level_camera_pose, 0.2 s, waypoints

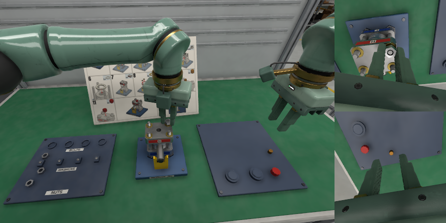R 294 290 285, 0 100 0, -8 0 100, 30. L 2 313 315, 1 100 0, 97 -1 -26, 17. Base. Camera 431, 0 67 75, 100 0 0
R574572321500600500492500600030 L501578329501600500597499474017 B500500500

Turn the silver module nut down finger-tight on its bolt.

R573572321500600500491500600030 L501578329501600500596499474012
